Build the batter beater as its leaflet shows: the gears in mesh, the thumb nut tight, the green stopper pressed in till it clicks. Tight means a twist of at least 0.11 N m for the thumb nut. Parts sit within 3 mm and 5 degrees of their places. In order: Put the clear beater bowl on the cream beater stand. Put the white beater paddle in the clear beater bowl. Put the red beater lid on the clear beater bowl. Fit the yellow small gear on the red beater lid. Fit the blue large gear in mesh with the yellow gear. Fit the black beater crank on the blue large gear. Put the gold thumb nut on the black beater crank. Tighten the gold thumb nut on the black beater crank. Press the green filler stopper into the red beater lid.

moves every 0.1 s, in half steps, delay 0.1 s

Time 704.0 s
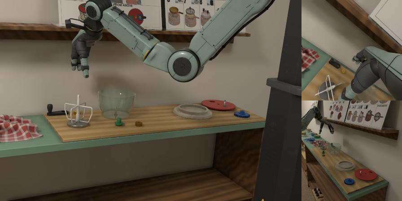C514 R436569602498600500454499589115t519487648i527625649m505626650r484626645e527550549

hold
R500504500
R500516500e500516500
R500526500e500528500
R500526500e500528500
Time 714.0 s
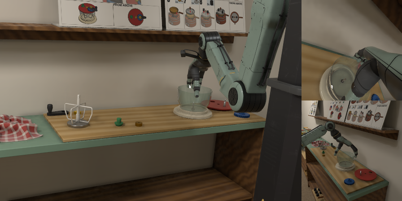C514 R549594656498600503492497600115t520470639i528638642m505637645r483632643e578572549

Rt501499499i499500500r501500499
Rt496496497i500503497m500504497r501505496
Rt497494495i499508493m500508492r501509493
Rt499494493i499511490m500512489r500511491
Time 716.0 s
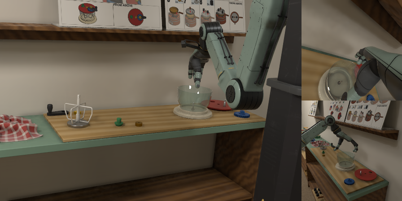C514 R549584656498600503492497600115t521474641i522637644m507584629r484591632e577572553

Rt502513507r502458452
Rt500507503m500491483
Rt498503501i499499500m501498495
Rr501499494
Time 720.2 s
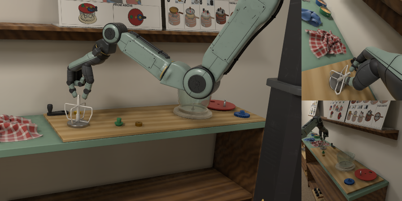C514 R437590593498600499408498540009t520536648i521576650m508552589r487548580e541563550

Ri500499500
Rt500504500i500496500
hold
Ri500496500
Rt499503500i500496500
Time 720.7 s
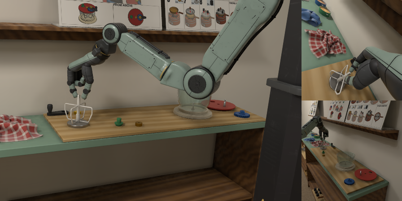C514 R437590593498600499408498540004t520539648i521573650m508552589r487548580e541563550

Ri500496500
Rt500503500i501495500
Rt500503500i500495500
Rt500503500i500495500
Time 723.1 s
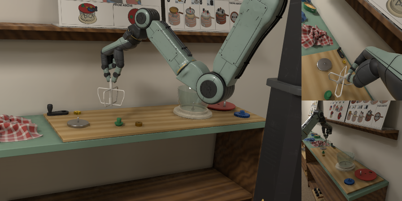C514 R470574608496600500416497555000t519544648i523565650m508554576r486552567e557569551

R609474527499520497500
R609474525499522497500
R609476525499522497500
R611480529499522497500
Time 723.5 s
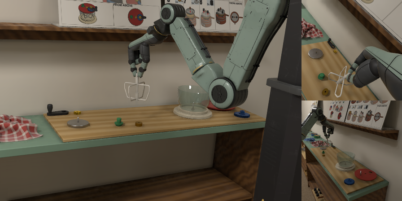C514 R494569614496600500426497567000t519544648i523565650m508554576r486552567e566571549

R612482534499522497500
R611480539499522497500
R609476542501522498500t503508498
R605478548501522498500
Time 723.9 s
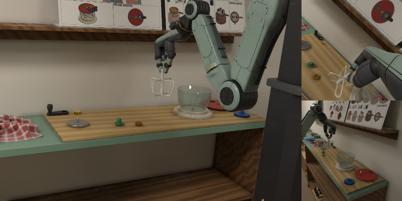C514 R518564622496600501438497578000t519544648i523565650m508554576r486552567e573572550

R600482560499520497500
R590488575499520497500
R580496585499520497500
R570510590501518498500
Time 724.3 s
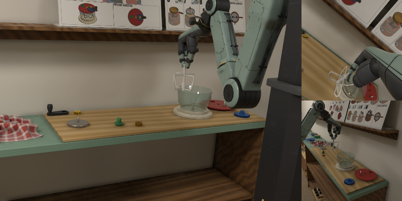C514 R539561636496600501450497587000t520544648i523565650m508554576r486552567e576570558

R556528588501516498500
R541552578501516498500
R527568564501514498500
R513568538503510499500
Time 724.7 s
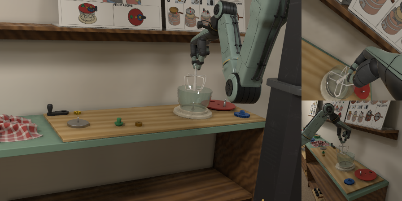C514 R550569654496600500461498592000t521544648i523565650m508554576r486552567e578569562

R504554515503506499500
R501532503
hold
hold
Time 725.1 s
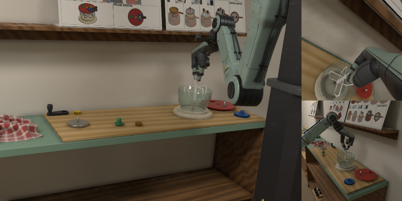C514 R552578657497600501464498593000t521544648i523565650m508554576r486552567e579570558

R499500502
hold
R500500500
R499500502
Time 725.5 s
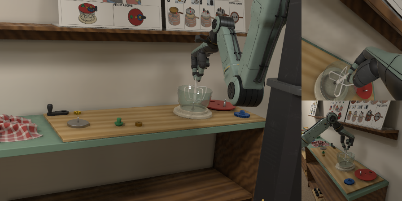C514 R552578657497600501464498593000t521544648i523565650m508554576r486552567e579570558

R495500504
R494500506
R496502502
R498504499
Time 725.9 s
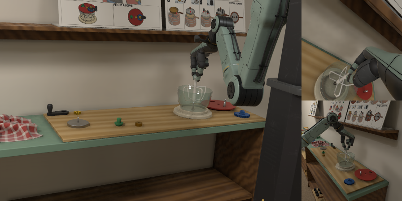C514 R551579658497600501464498593000t521544648i523565650m508554576r486552567e579570559

R501506498
R501508498
R501510498
R501510498
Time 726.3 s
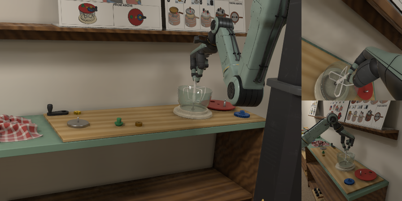C514 R551580658497600501464498593000t521544648i523565650m508554576r486552567e579570558

R502510497
R502512497
R504512498
R504510498
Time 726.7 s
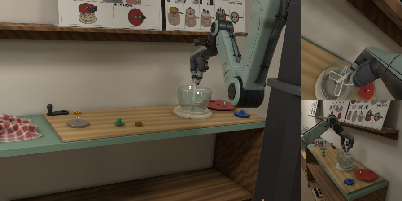C514 R551583657497600501464498593000t521544648i523565650m508554576r486552567e579571556

R501510498
R498510499
R498510499
R498510499
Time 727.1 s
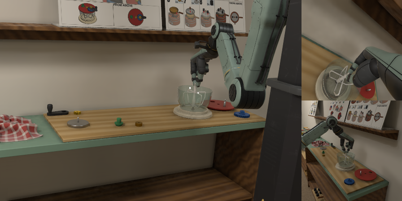C514 R551585657497600501464498593000t521544648i523565650m508554576r486552567e579571554

R500508500
R500504500
hold
hold
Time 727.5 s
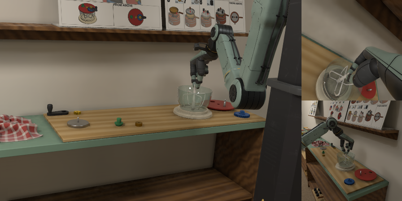C514 R551586657497600501464497593000t521544648i523565650m508554576r486552567e580571554

Rt500508498i500492498
Rt500499500i499505501m500499501
Rt500483503i498524503m500500502r501499503
Rt499465504i497540502m500498508r501497507
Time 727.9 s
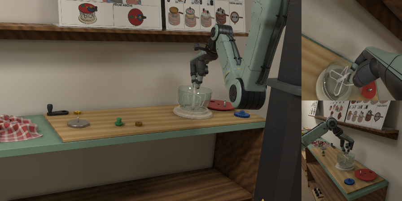C514 R551586657497600501464497593000t520543648i522569651m508554576r486552567e579571554

Rt500455500i498541499m500499507r500499508
Rt500461496i500532496m500499510r500499507
Ri500520495m500500507r500499506
hold
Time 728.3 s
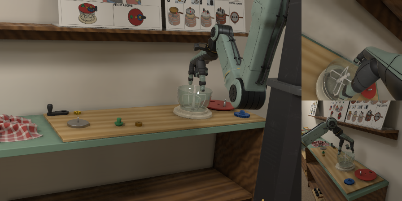C514 R551586657497600501464498593077t520490648i520621650m508552588r487549578e579571554

Ri500504499
hold
hold
hold
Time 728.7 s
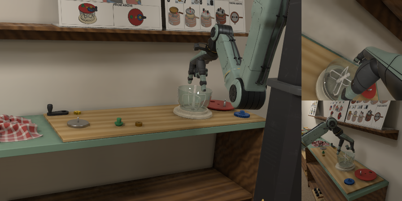C514 R551586657497600501464498593081t520488648i520623649m508552589r487549580e579571554

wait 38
R500482500t500503501i500499500
R505468503t500506502i500497501
R526476522497500505500t500510502i500494501m500500498r500500498
R552496544492498509500t500504500i500499500m500500501r500499500
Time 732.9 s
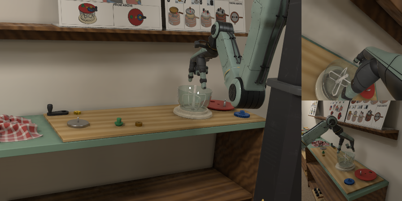C514 R552582658496600501464498593075t520492649i520619650m508552589r487549580e580570558

R570516564486496514500t500502499i500497499m500500501r500500501
R579530572482496519500t500501499i500497499m500500501r500500501
R574534569484496520500t500504500i500496500
R562534558486496517500t500505501i500496501m500500499
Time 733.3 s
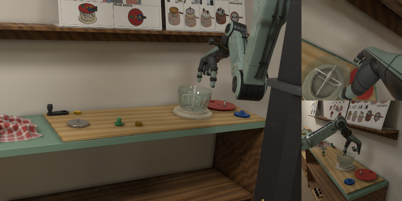C514 R567586671484598489461504592067t520497649i520614650m508552590r487548580e587564573

R556534552487496516500t499502500i499499500m500500499
R550530548488496514500m499500500
R543526543492498512500i500501500m500500501
R539526543493498510500
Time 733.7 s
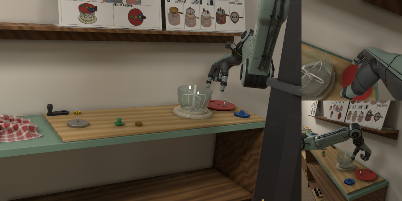C514 R578593682473594478457509590063t519500649i519613650m507552589r487548580e595556587

R535528541492498509500
R530532537493500507500
R522534529497500505500
R512520515
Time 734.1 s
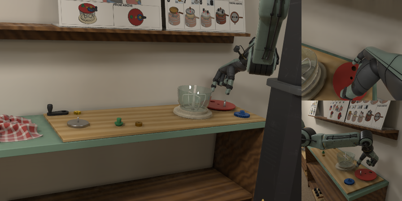C514 R586600690467590472455511589064t519500649i519613650m508552590r487548580e601546597

hold
hold
R498500499
R500506500
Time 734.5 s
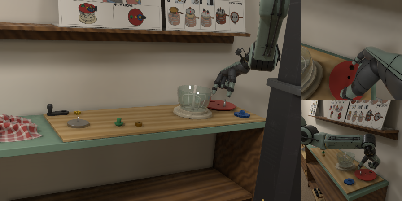C514 R586601691467590472455511589064t519500649i519613650m508552590r487548580e601546598

R500520500500496500500
R500532500500494500500
R500536500500496500500
R501536498
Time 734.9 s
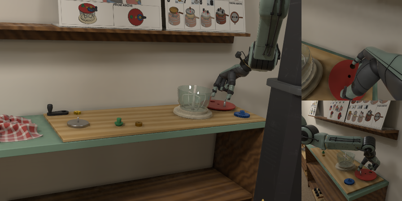C514 R587606691468590471453511588064t519500649i519613650m508552590r487548580e601545599

R501534498
R500528500
R500514500
hold
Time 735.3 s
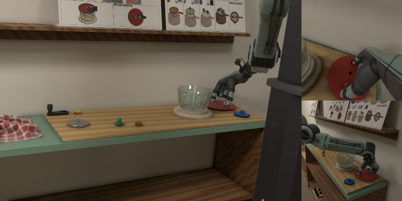C514 R587613691468590471453511587064t519500649i520613650m508552590r487548580e602544600

hold
Rt500502500i500499500
Rt500505500i500497500
hold
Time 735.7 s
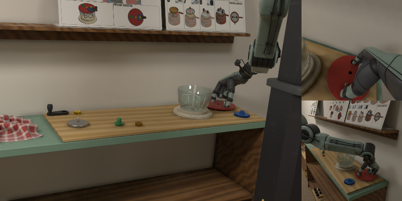C514 R587613691468590471453511587062t519501649i520612650m508552590r487548580e602544600

Rt500504500i500497500
Rt500504500i500497500
Rt500505500i500497500
Rt500499500i500497500
Rt500505500i500496500m500500499r500500499
Rt501513500i501489500m500500496r500500497
Rt501521499i501482500r500500496
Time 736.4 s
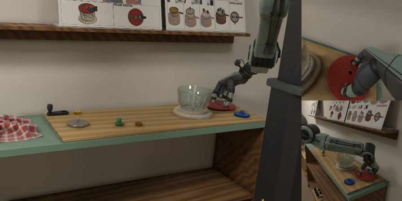C514 R587613691468590471453511587054t519507649i520607650m508553588r487548578e602544600

Rm500500496r500500496
Rt501522499i501479500m500500496r500500497
Rm500500496r500500497
Rm500500496r500501497
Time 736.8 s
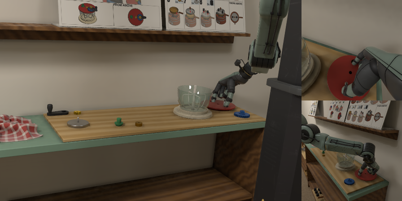C514 R587613691468590471453511587052t519508649i520606650m508553583r487548574e602544600

hold
R500494500i501479499m500500496r500501497
R500474500500506500500
R498454499500514500500m500500497r500501497
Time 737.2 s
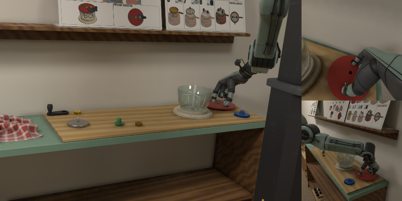C514 R587611691467590472454511588052t519508649i519606650m508553578r487550570e601545599

R496444495498522499500m500501498
R494438491500528500500
R492436490499530502500m500501499r500501499
R492438487499534502500
